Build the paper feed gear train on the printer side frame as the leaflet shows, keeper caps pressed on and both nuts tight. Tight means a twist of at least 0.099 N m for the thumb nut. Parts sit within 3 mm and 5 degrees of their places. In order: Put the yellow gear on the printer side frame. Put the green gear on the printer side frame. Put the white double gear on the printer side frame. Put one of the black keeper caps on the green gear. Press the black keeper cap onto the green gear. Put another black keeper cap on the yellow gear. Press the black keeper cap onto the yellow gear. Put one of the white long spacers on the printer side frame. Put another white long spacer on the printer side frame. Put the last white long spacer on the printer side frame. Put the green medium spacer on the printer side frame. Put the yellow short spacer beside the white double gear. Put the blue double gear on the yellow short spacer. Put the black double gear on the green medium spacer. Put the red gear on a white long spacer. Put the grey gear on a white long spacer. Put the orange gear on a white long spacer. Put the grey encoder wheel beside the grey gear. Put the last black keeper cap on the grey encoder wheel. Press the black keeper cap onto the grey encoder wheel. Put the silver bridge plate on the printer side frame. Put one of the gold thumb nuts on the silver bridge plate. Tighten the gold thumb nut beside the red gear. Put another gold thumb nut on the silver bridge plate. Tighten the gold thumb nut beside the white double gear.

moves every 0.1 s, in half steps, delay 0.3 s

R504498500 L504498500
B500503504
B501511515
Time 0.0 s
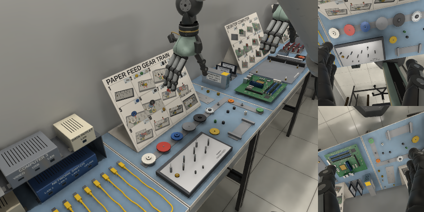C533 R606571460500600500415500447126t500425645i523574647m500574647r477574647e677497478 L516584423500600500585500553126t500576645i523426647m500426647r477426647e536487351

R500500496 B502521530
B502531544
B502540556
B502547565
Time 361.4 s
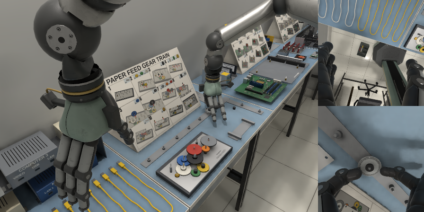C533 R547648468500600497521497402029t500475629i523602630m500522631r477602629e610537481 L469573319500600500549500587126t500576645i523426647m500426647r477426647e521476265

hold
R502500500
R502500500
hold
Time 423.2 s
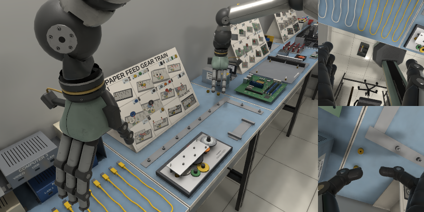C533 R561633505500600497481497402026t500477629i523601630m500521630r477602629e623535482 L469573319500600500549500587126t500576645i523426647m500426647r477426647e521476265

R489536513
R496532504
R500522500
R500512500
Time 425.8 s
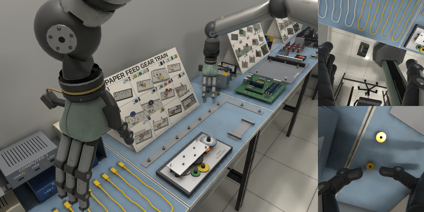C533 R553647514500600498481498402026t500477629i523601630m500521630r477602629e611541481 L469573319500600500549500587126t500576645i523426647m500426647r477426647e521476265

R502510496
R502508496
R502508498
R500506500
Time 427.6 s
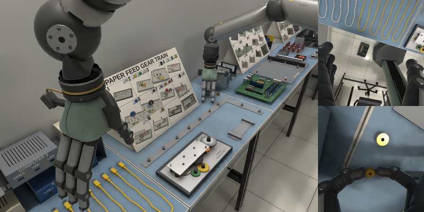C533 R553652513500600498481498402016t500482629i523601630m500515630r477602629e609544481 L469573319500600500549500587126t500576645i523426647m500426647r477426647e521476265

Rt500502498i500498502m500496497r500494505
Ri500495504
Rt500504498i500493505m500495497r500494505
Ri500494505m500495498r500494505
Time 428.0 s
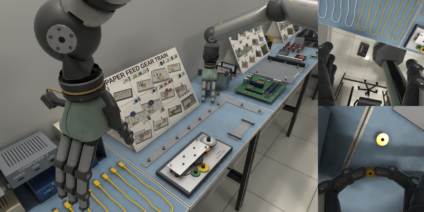C533 R553652513500600498481498402012t500483630i523601630m500512631r477602629e609544481 L469573319500600500549500587126t500576645i523426647m500426647r477426647e521476265

Ri500494505r500494505
Ri500493505r500493505
Ri500496503r500496503
hold
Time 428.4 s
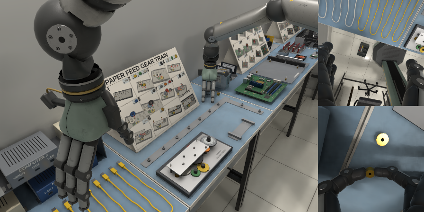C533 R553652513500600498481498402011t500483629i523596635m500512630r477597634e609544481 L469573319500600500549500587126t500576645i523426647m500426647r477426647e521476265

Ri500496503r500496503
Ri500497502r500497502
hold
R502498500
R504496500
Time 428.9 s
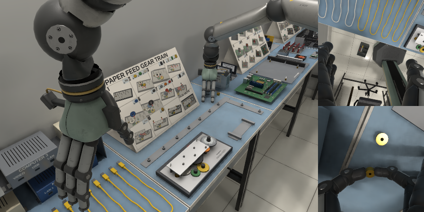C533 R553652513500600497481497402011t500483629i523594636m500512630r477594636e609544481 L469573319500600500549500587126t500576645i523426647m500426647r477426647e521476266

R504492500
R504488500
R502484498
R500480498
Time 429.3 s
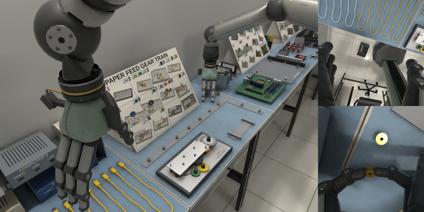C533 R553652513499600497481497402011t500483629i523591639m500512630r477591639e609543481 L469573319500600500549500587126t500576645i523426647m500426647r477426647e521476266

R500478498
R500478498
R502482498
R502486498
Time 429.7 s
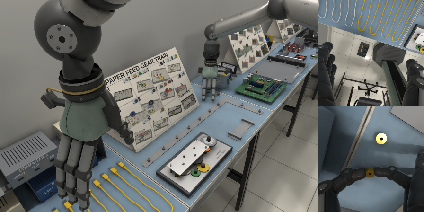C533 R553648513500600498481498402011t500483629i523588641m500512630r477588641e611542481 L469573319500600500549500587126t500576645i523426647m500426647r477426647e521476265

hold
hold
hold
R502492496
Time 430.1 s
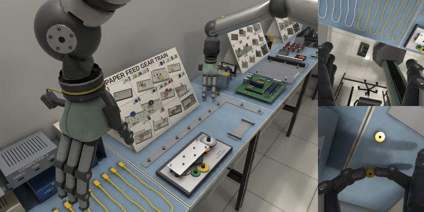C533 R553645513500600498481498402011t500483629i523588641m500512630r477588641e612540481 L469573319500600500549500587126t500576645i523426647m500426647r477426647e521476265

R504486494
R506476494
R507468492e508480502
R509458485
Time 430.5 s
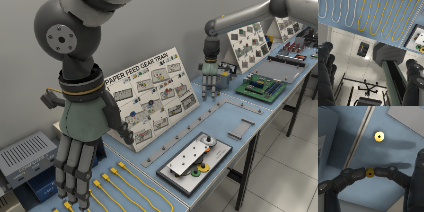C533 R553644513500600498481498402011t500483629i523588641m500512630r477588641e612540481 L469573319500600500549500587126t500576645i523426647m500426647r477426647e521476265

R515454477
R526460464
R531466450
R532476438500496500500
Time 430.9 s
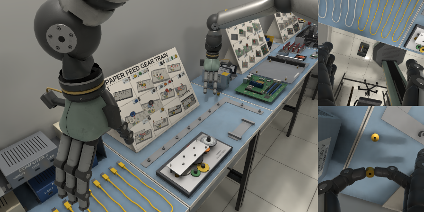C533 R555638511500600498481498402011t500483629i523588641m500512630r477588641e615536482 L469573319500600500549500587126t500576645i523426647m500426647r477426647e520475265

R530482428500490500500
R521490419498482500500
R513494415498474498500
R505494412498470500500e502492498
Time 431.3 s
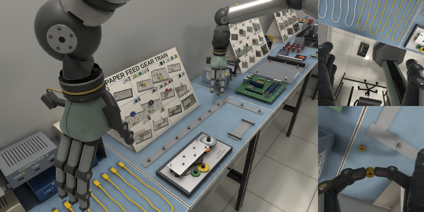C533 R561631500499600498483498401011t500483629i523588641m500512630r477588641e626534482 L469573319500600500549500587126t500576645i523426647m500426647r477426647e520475265

R496494410498468500500
R490496406498468500500
R484498409498470500500
R476500409498468500500
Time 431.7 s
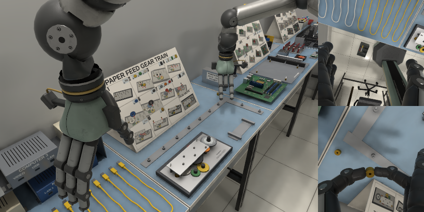C533 R563630481500600498503498400011t500483629i523588641m500512630r477588641e632534482 L469573319500600500549500587126t500576645i523426647m500426647r477426647e520476266

R467496416498468500500
R461496418498468498500e423484493
R457496422498470498500e419484489
R455498427498470500500e421488485
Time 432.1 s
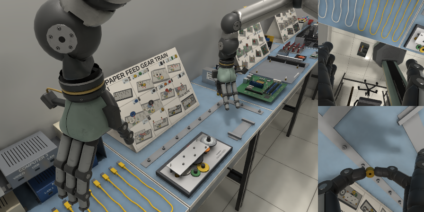C533 R558630462500600497526497404011t500483629i523588641m500512630r477588641e626532482 L469573319500600500549500587126t500576645i523426647m500426647r477426647e521476266

R455498427498468500500
R457498422498468500500
R457500419498470500500
R457500420498470500500
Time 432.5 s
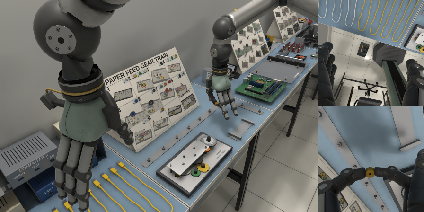C533 R548630446502600496548496412011t500483629i523588641m500512630r477588641e609529480 L469573319500600500549500587126t500576645i523426647m500426647r477426647e520476266

R457500424498470500500e419492461
R457498426498474500500
R460498428500480502500
R464500434500488502500
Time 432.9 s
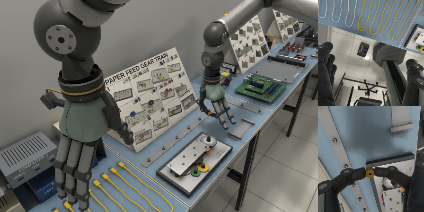C533 R539630429504600496567495426011t500483629i523588641m500512630r477588641e591529474 L469573319500600500549500587126t500576645i523426647m500426647r477426647e521476266

R466500442
R471504450
R475510457
R484518471
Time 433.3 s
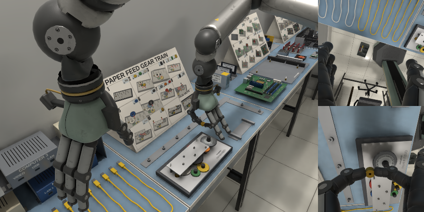C533 R530630414504600496576495435011t500483629i523588641m500512630r477588641e576528465 L469573319500600500549500587126t500576645i523426647m500426647r477426647e520475265

R491522483
R496520492
R500514496
hold
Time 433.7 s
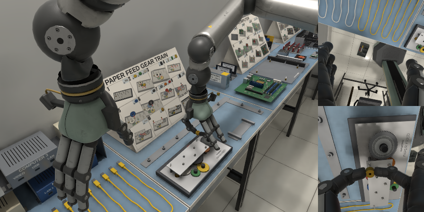C533 R525633406504600496576495435011t500483629i523588641m500512630r477588641e568530458 L469573319500600500549500587126t500576645i523426647m500426647r477426647e520475265

hold
hold
hold
Rt500503500m500494497
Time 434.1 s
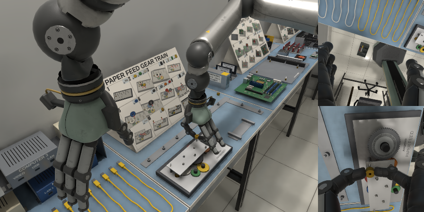C533 R524636405504600496576495435011t500483629i523588641m500512630r477588641e566533457 L469573319500600500549500587126t500576645i523426647m500426647r477426647e520475265

R502498502
hold
R502500502
hold
hold
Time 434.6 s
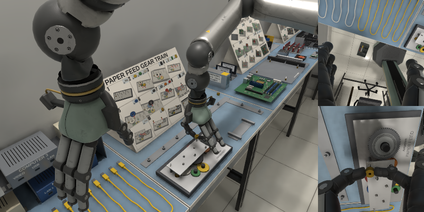C533 R524636405503600496576495435010t500483629i523588641m500511630r477588641e566533457 L469573319500600500549500587126t500576645i523426647m500426647r477426647e520475265

hold
R502500500502500502500
R504500500504500504500
R504500500506500506500
hold
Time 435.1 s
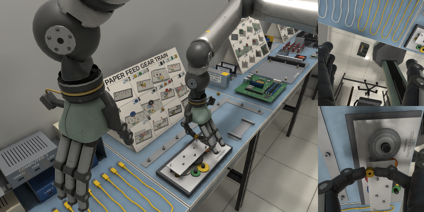C533 R524636406503600497576496435010t500483630i523588641m500511630r477588641e566533457 L469573319500600500549500587126t500576645i523426647m500426647r477426647e520475265

R502500500502500504500
hold
hold
hold
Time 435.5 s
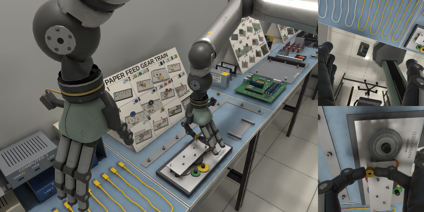C533 R524636405500600500576500435010t500483630i523588641m500511630r477588641e566533457 L469573319500600500549500587126t500576645i523426647m500426647r477426647e520475265

hold
R504500500
hold
Rt500504498m500495498
hold
R504500500
hold
R502500500
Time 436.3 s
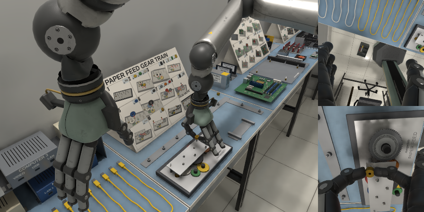C533 R524637405500600500576500435010t500483630i523588641m500511630r477588641e566533457 L469573319500600500549500587126t500576645i523426647m500426647r477426647e520475265

R502500500e496494494
R502502500e496496494
hold
hold
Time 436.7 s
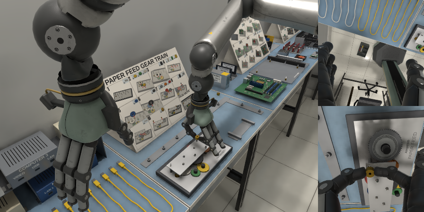C533 R524637405500600500576500435010t500484629i523588641m500512631r477588641e566533457 L469573319500600500549500587126t500576645i523426647m500426647r477426647e520475265

R504500502
hold
hold
R502500500
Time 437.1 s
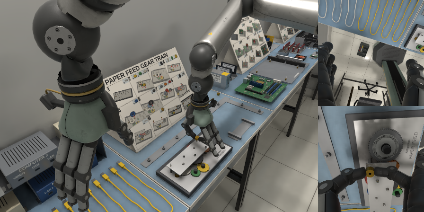C533 R524637405500600500576500435010t500484629i523588641m500512631r477588641e565532456 L469573319500600500549500587126t500576645i523426647m500426647r477426647e520475265

R502502500
hold
R502500500
R502500500
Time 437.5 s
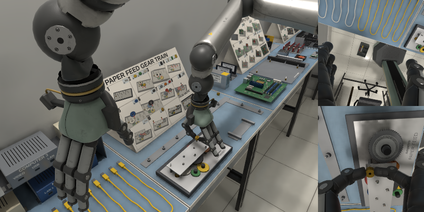C533 R524638405500600500576500435010t500484629i523588641m500512631r477588641e565533456 L469573319500600500549500587126t500576645i523426647m500426647r477426647e520475265

R502502500
hold
R502500500
R502500500
